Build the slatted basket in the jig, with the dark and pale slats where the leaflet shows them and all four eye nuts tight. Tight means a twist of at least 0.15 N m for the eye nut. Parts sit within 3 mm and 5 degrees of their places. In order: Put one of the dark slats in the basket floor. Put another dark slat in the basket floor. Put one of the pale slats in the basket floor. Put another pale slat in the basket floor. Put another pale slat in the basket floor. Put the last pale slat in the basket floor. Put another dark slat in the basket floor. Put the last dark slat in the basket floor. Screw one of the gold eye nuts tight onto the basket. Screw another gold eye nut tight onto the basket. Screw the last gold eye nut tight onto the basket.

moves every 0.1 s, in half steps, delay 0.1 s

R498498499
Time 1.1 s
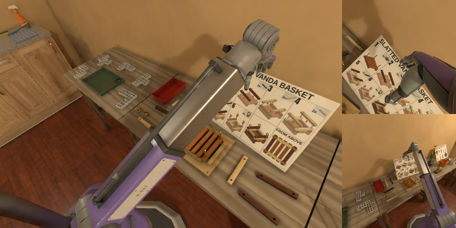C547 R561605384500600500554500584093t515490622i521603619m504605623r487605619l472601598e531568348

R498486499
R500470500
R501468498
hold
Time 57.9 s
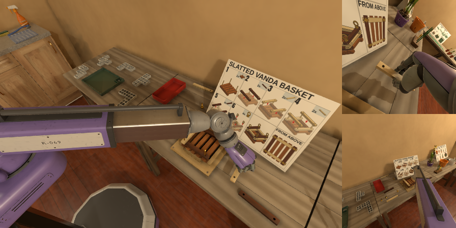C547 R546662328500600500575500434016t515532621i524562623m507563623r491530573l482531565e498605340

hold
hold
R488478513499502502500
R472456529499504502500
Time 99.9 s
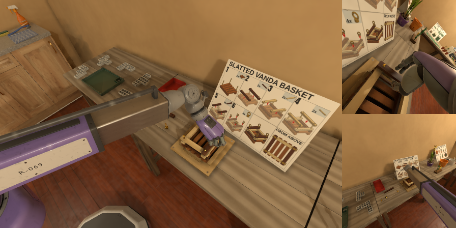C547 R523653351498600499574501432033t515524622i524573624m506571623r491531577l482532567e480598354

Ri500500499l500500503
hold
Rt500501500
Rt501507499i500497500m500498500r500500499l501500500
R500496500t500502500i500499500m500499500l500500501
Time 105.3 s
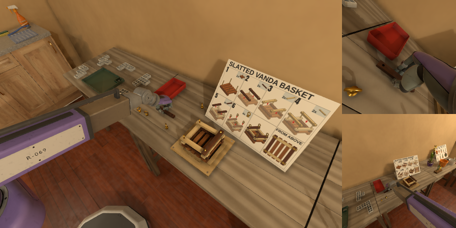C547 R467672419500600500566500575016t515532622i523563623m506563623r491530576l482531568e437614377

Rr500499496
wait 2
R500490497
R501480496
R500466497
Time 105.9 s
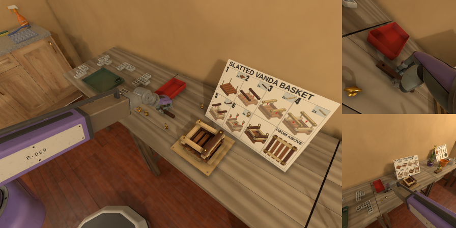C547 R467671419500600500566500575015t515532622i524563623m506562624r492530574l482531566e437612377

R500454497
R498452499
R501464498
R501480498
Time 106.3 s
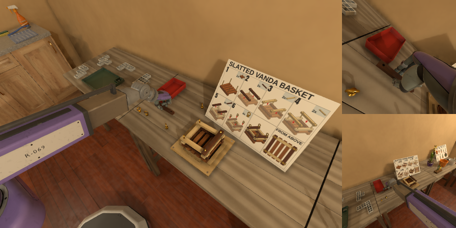C547 R467662419500600500566500575015t515532622i524563623m506562624r492530574l482531566e437605376

hold
hold
R498498499
R500496497500498500500
R505490489500490500500
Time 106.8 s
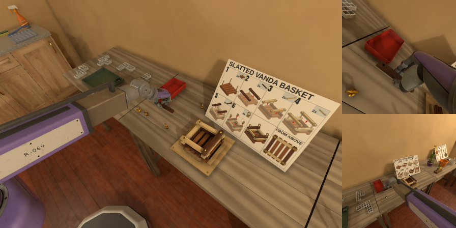C547 R467661419500600500565500576015t515532622i524563623m506562624r492530574l482531566e437604376

R515482479500480500500
R527472463500468500500
R536464447500456500500
R548456434500444500500
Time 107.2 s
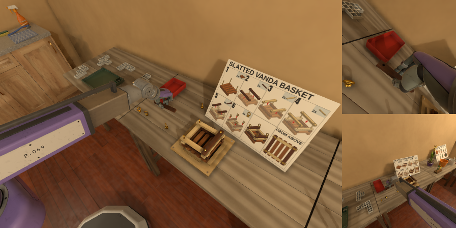C547 R471657413501600500551500586015t515532622i524563623m506562624r492530574l482531566e446600368

R558452423500436500500
R557454418501430498500
R551460416501430498500
R548468416500430500500
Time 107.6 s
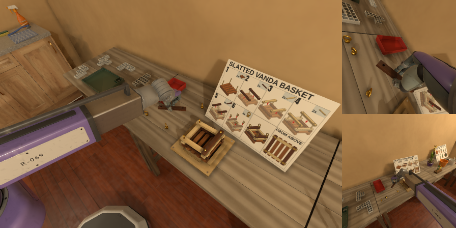C547 R482647398502600501505499600015t515532622i524563623m506562624r492530574l482531566e466592353

R546478415499430502500
R548486416499430502500
R550490417500430500500
R546496430500440500500
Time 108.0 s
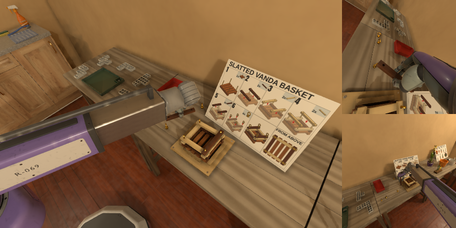C547 R491643382502600502461499592015t515532622i524563623m506562624r492530574l482531566e483590345

R541500440499448502500
R532502456497462500500
R522502469497476500500
R510500483497486500500
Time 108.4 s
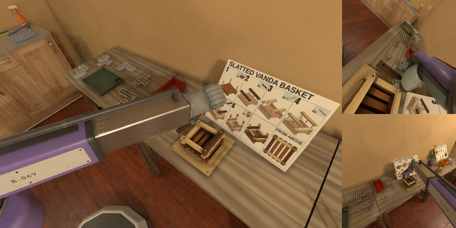C547 R501643369502600504428499570015t515532622i524563623m506562624r492530574l482531566e500590340

R504500491
hold
hold
R498500499
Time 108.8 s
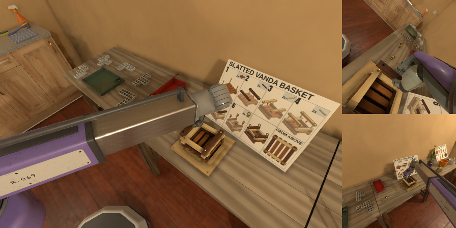C547 R502643368501600503426499567015t515532622i524563623m506562624r492530574l482531566e501590340

hold
hold
hold
R500508503500498500500
R501518506
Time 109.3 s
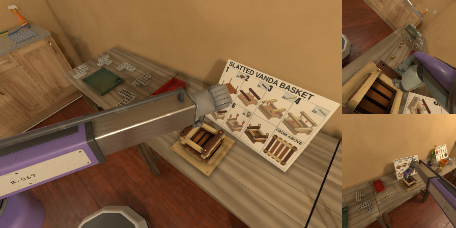C547 R502644368501600503426499567015t515532622i524563623m506562624r492530574l482531566e502591341

R502520504500498500500
R499514502
R497510500
R497508500
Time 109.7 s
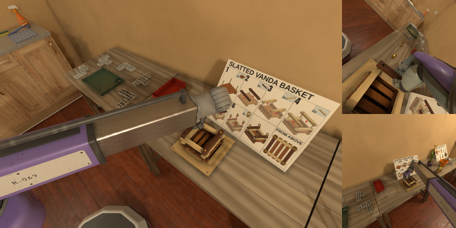C547 R502648368501600503425499566015t515532622i524563623m506562624r492530574l482531566e502594341

R498504499
hold
hold
R498508499t500503500i500499500m500498499l501500500
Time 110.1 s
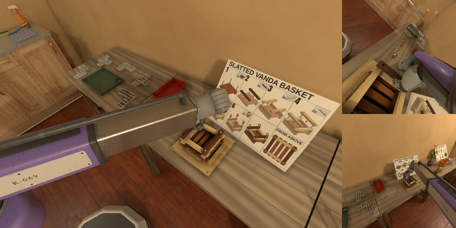C547 R502649369501600503425499566015t515532622i524563623m506562624r492530574l482531566e502595342

R497514498t500501500m500499500l501500500
R497514498501502498500t500500499i500501500m500501500r500500501l500500501
R498510499t500499499r500500501l500500501
R498506499i500502500m500501500r500500499l500500501
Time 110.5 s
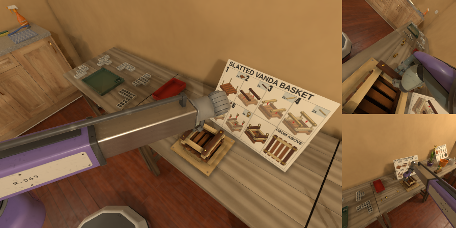C547 R502652368502600503425499566017t515532622i524564623m506563624r492530575l482531567e501598341

Rt500499500m500501500r500500499l500500499
Rt500497500i500503500m500503500
Rt500494500i500507500m500507499r500500501l500501501
Rt500494500m500507499r500501502l500501502
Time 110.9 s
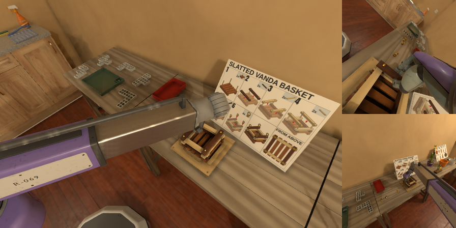C547 R502653368502600503425499567020t515530622i524565623m506565624r492530574l482531566e501598341

Rr500501503
Ri500501500l501501502
Rt501500500i500499500m500499500l501501503
Rt500498500i500501500m500502500
Rt500498500m500502500
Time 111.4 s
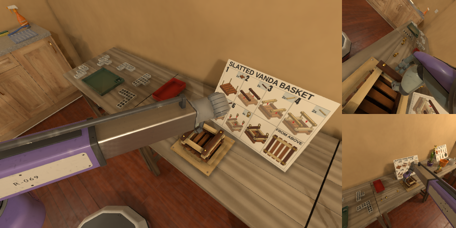C547 R502652368502600503425499566031t515525622i524571623m506571623r492531578l482532569e501598341

Rl500500501
Rt500501500i500499500m500499500
Rt500501500m500498500
R500496500
hold
R500496500
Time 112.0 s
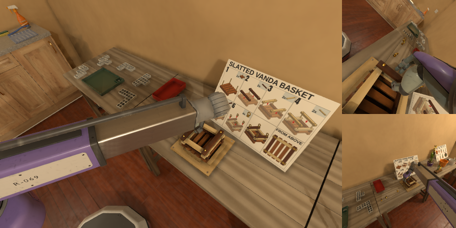C547 R502652369502600503425499566032t515524622i524571623m506571623r492531578l482532570e501598341

R500488497
R500478497
R500472497
R497472498
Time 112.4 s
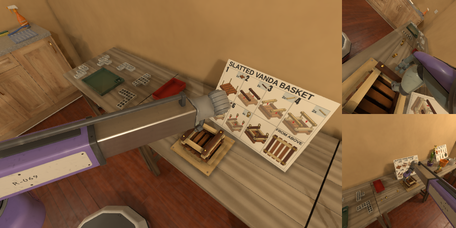C547 R502649368502600503425499566032t515524622i524571623m506571623r492531578l482532570e502596341

R497472498
R501474498
R501480498
hold
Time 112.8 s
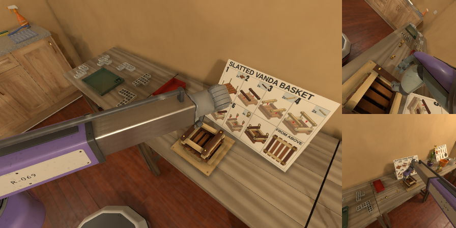C547 R502644368502600503425499567032t515524622i524571623m506571623r492531578l482532570e501591341

hold
hold
Rt500499501i500502500m500499500
Rt500491502i498511500m499491495
Rt500479502i497522499m498481486
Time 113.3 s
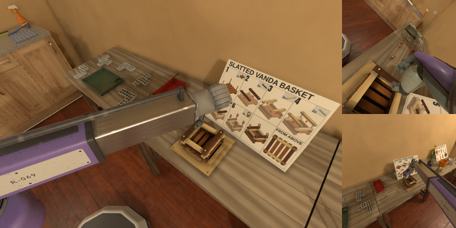C547 R502643368502600503425499566035t515522623i523574623m506568622r492531578l482532570e501590341

Rt500473500i493527496m499474476
Rt500476498i495521495m501478476
Rt500485498i495512497m501485479
Rm501494489
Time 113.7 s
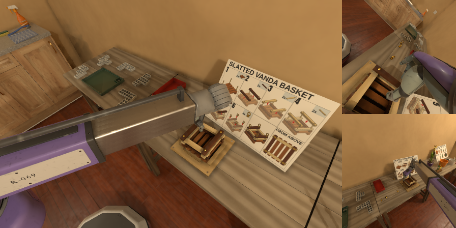C547 R502643368502600503425499566062t515495623i517601620m506542597r492531578l482532570e501590341

Rm500496493
hold
R487502511500504500500t500504500i500497501m500499498
R471506526500508500500t501507500i500493502
